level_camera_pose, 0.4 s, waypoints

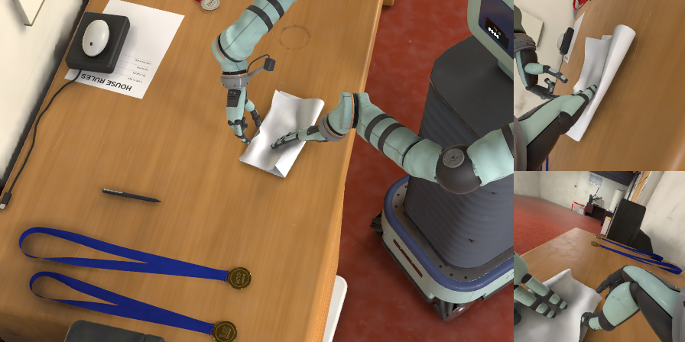R -100 1446 923, 38 90 -20, -45 -1 -89, 24, tips 13 13 104, 13 64 105, 5 36 62. L 31 1500 878, -5 94 -34, 91 -10 -40, 25, tips 47 -87 63, 22 -120 81, 4 -129 86. Camera 2253, -5 87 49, 100 6 0
R475862481538590480455499411024t500500500i500500500m500500500 L508875470495594466591490460025t500500500i500500500m500500500

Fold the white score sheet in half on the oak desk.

R476868478534592483455500411025t500500501i500501500m500501501 L508875470496594466591490460024i500501502
